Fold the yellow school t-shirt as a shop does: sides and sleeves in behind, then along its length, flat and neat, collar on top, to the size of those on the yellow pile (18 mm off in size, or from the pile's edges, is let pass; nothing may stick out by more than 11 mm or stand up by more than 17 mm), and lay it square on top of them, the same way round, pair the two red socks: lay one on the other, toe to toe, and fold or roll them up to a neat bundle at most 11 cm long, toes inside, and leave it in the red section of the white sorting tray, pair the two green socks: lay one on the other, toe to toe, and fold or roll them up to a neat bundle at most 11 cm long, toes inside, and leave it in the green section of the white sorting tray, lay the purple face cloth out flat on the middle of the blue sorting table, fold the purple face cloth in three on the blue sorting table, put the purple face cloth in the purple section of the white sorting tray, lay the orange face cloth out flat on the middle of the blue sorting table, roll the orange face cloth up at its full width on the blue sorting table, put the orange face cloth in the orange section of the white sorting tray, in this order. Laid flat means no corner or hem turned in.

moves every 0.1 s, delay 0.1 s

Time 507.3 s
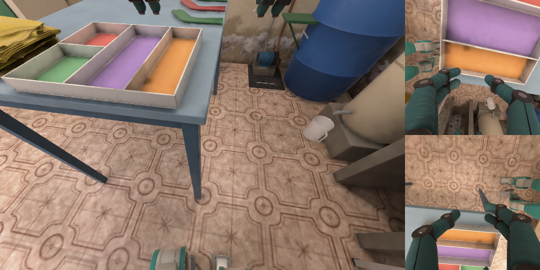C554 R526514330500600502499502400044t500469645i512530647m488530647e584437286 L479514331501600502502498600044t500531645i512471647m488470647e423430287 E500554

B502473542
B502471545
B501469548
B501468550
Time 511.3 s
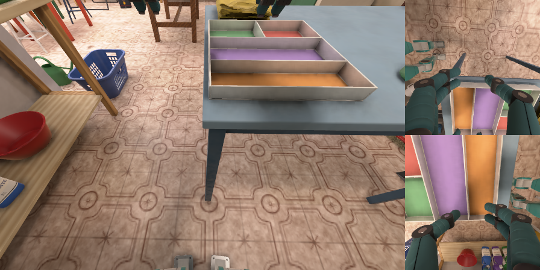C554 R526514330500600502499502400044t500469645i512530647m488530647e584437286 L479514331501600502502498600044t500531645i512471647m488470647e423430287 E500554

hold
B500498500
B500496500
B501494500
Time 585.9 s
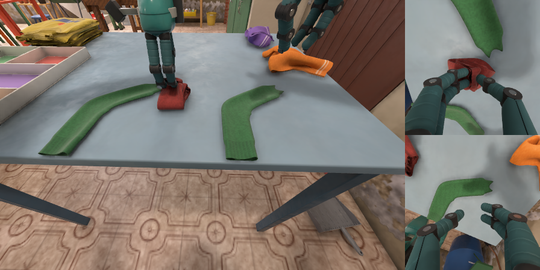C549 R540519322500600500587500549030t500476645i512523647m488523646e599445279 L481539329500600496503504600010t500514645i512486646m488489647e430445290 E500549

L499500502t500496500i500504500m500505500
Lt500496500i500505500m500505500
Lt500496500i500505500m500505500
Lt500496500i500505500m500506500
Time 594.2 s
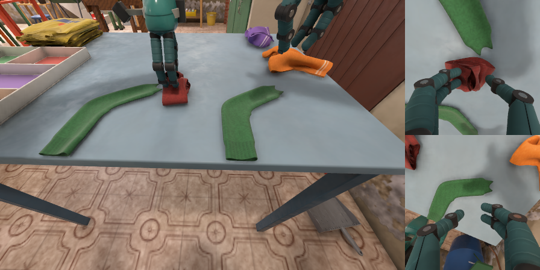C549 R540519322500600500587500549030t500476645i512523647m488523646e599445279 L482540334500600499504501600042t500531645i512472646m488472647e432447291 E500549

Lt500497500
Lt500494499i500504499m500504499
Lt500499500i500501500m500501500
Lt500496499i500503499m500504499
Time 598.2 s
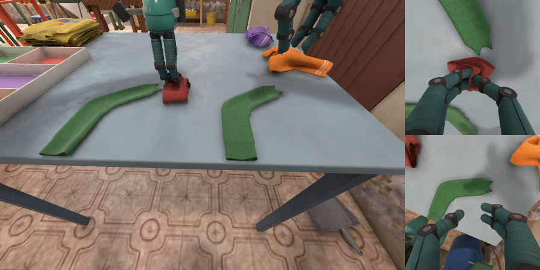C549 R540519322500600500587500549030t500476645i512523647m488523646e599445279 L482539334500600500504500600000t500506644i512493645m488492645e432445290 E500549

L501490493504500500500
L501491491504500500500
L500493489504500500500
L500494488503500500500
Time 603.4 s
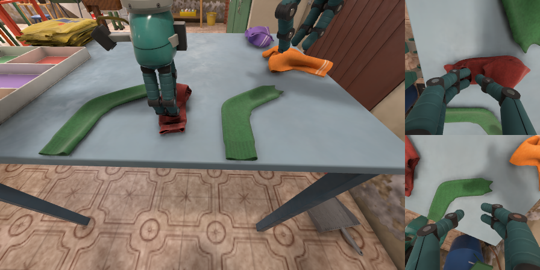C549 R540519322500600500587500549030t500476645i512523647m488523646e599445279 L484544310501600505504495600008t500513646i512488646m488488646e432435288 E500549

L500504501
L500504501501500500500
L500504500
hold
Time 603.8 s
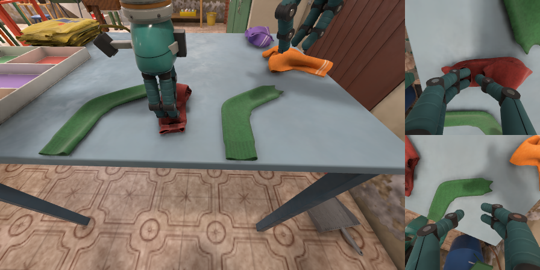C549 R540519322500600500587500549030t500476645i512523647m488523646e599445279 L484546310501600506504494600008t500513646i512488646m488488646e433435289 E500549

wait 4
L500501500
hold
L500502500
Lm500500501
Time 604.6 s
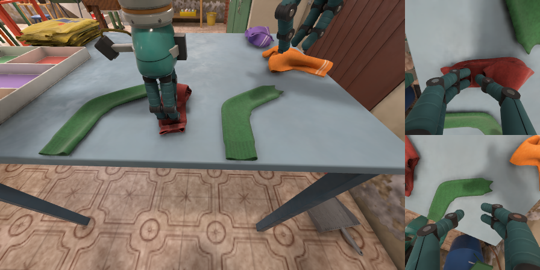C549 R540519322500600500587500549030t500476645i512523647m488523646e599445279 L484546310501600506504494600008t500513646i512488646m488488646e433436289 E500549

L500502500t500502500i500498500m500497501
L500501499i500497500m500496501
L499501498t500504500i500494500m500493500
L499501497m500493500
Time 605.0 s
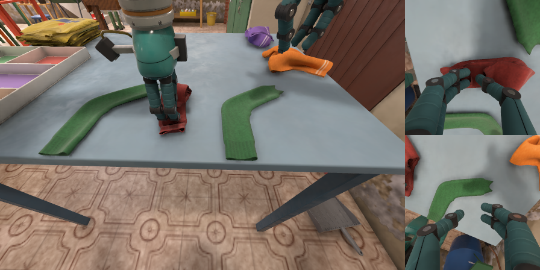C549 R540519322500600500587500549030t500476645i512523647m488523646e599445279 L484547310501600506504494600010t500515646i512487646m488488646e433436289 E500549

L500501497t500505500i500493501m500491501
L500501497i500494501m500492501
L500501497t500504500i500492501m500490501
L500501497t500503500i500493500
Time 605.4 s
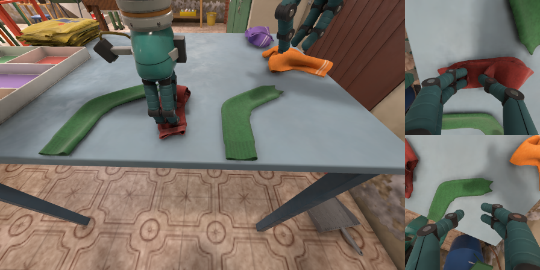C549 R540519322500600500587500549030t500476645i512523647m488523646e599445279 L484547308501600506504494600022t500520646i512481647m488481646e433435289 E500549

L500501497t500504500i500491500m500490501
hold
L500501498t500505500i500492500m500491500
L500501497
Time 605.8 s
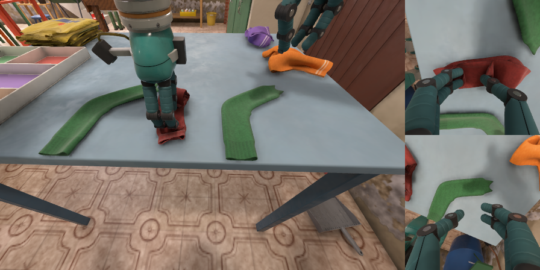C549 R540519322500600500587500549030t500476645i512523647m488523646e599445279 L484547307501600506504494600033t500524646i512474646m488474646e433435288 E500549

L500501497t500505500i500493500m500491500
L499501497t500503500
L499501497t500504500i500494501m500492501
L500501497m500494501
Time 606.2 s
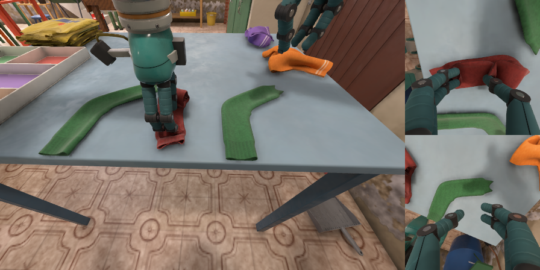C549 R540519322500600500587500549030t500476645i512523647m488523646e599445279 L483547306501600506504494600044t500528646i512468646m488468646e433435288 E500549

L500501497t500504500i500494501m500493501
L500501497i500495500m500495501
L500501497t500505500i500494500m500493501
L500502497
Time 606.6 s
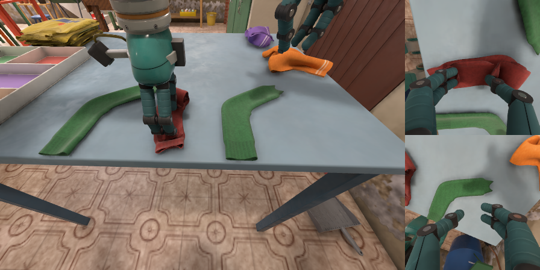C549 R540519322500600500587500549030t500476645i512523647m488523646e599445279 L484547305501600506504494600051t500532646i512464647m488464646e433434288 E500549

L500502497t500505500i500494500m500493500
L500501497
L499501497t500505500i500494500m500492500
L499501498
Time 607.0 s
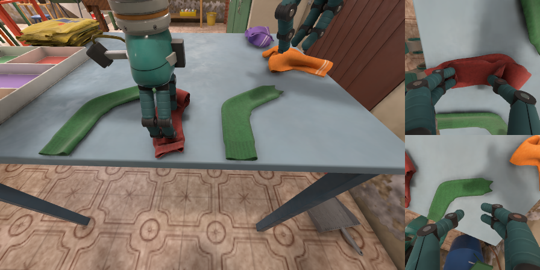C549 R540519322500600500587500549030t500476645i512523647m488523646e599445279 L484547304501600506504494600061t500537646i512459646m488460646e433434288 E500549

L500501498m500495500
Lt500501500i500499500m500498500
Lt500497499i500501500m500501500
Lt500493499i500505500m500505500
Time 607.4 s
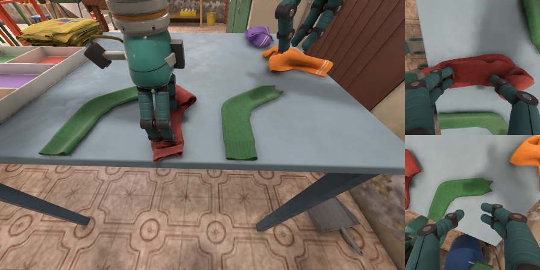C549 R540519322500600500587500549030t500476645i512523647m488523646e599445279 L483547303501600506504494600066t500540646i512457646m488457646e433434288 E500549

Lt500492499i500506500m500506500
Lt500494500i500506500m500506500
Li500505500m500505500
Li500504500m500504500
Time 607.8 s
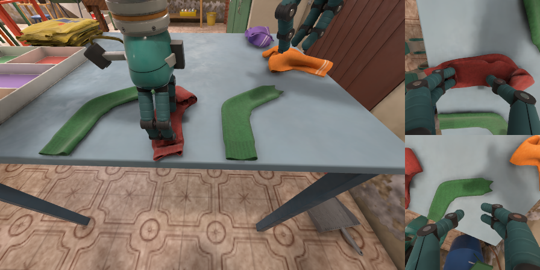C549 R540519322500600500587500549030t500476645i512523647m488523646e599445279 L483547303501600506504494600053t500532645i512462646m488462646e433434288 E500549

Lt500499500
hold
L500500500500500500500
L500498500t500501500
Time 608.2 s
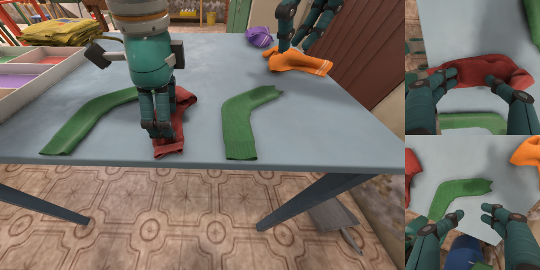C549 R540519322500600500587500549030t500476645i512523647m488523646e599445279 L483547303501600506504494600050t500531645i512464646m488464646e433434288 E500549

L500496501t500502501
L500492501501500500500t500511501i500493501m500494501
L500489500t500521501i500484501m500484501
L500487501500500500500t500520500i500483500m500483500
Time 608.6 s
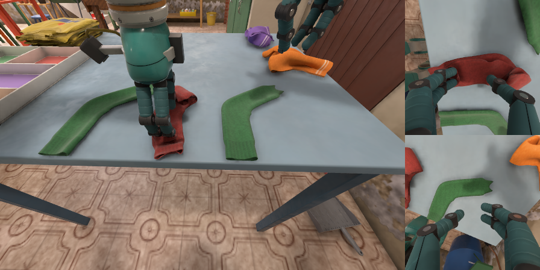C549 R540519322500600500587500549030t500476645i512523647m488523646e599444279 L483543303501600507504493600066t500541646i512459647m488459647e432431287 E500549

L499486502499500500500
L498486503498500500500
L497487503498500500500m500498500
L496487504498500500500
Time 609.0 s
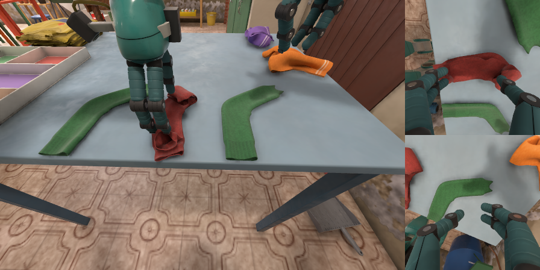C549 R540519322500600500587500549030t500476645i512523647m488523646e599445279 L483538304501600504504496600090t500554646i512447647m488447646e429429286 E500549

L494487505498500501500
L494488506498500500500
L495490505498500500500
L495493504
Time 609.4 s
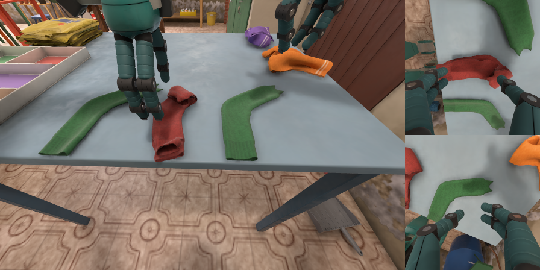C549 R540519322500600500587500549030t500476645i512523647m488523646e599445279 L481533306501600502504498600090t500554646i512447646m488447647e426427285 E500549

L496494503
L498496502499500500500
L499499501
hold
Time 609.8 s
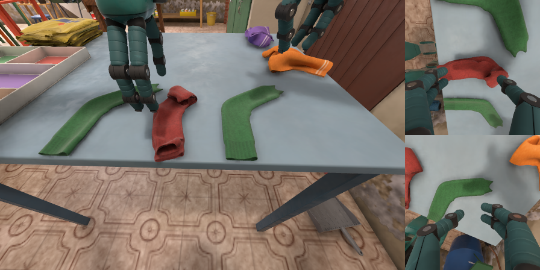C549 R540519322500600500587500549030t500476645i512523647m488523646e599445279 L479531307500600500504500600090t500554646i512447646m488447647e424427284 E500549

hold
L499499500t500498500i500501500m500501500
L493497499t500489500i500510500m500509500
L486495499t500487500i500512500m500512500
L477492499t500490500i500512500m500512500
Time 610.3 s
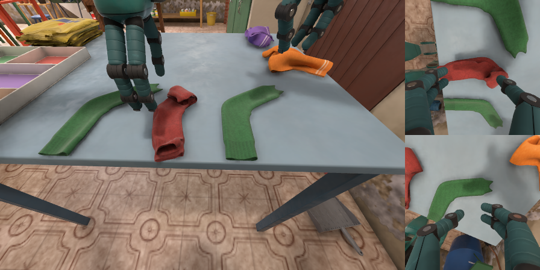C549 R540519322500600500587500549030t500476645i512523647m488523646e599445279 L477530307500600500504500600079t500548646i512452646m488451647e421426283 E500549

R499500500 L471490499500499500500i500512500m500512500
R496500501t500504499i500497499m500497499 L467488499t500497500i500512500m500512500e474489485
R491500501500499501500t500501500i500499500m500501500 L467487499t500496500i500512500m500512500
R485501502499498501500t500503500i500498500m500498500 L468488500t500490500i500512500m500512500
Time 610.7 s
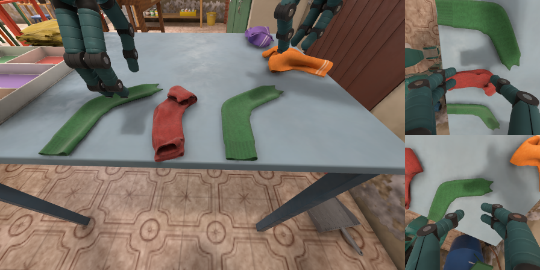C549 R539519323500600500587500550027t500478645i512522646m488522646e598445280 L465525307501600501503499600058t500541646i512466647m488466647e410422277 E500549

R481502503499497501500t500499501i500500501m500500501 L467491500t500488500i500505500m500505500
R481503503499497501500 L466492500500500501500t500488500i500505500m500505500
R481503503499497502500 L465493499t500498500
R482504503499498502500t500499500 L465493499t500497499i500507499m500507499
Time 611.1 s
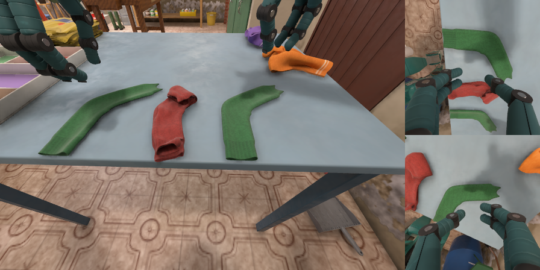C549 R531520324498600498585503553027t500478646i512522647m488522647e592447283 L450521307500600501503499600037t500528646i512475647m488474647e398421269 E500549

R482505503499498502500 L465492499i500501500m500501500
R482505502499497502500 L469494499t500494499i500502500m500502500
R483505503499497501500 L475497499t500498500i500499500m500499500
R483504503499497501500 L482498499t500499500i500501500m500502500e486506490
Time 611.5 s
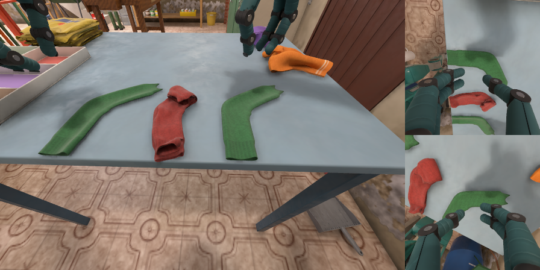C549 R524522325495600496582506556028t500477646i512522647m488522647e586449286 L436518306500600501503499600031t500525645i512478646m488477646e388422262 E500549

R482504502499497502500e486503505 L487498500t500496499i500504499m500504499e489507493
R483505502499498502500 L493499500t500499500i500501500m500501500
R484503503500498502500 Lt500500501i500498501m500498501
R485509501498497501500 Li500497501m500498501
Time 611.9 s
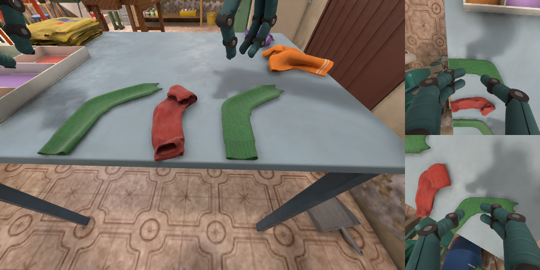C549 R516523326493600495580508559028t500477646i512522647m488522647e580451288 L432517306500600501503499600026t500523645i512480646m488479646e385423259 E500549

R485508502499497501500
R485507502499498502500
R485509501499497502500
R484509500499497502500
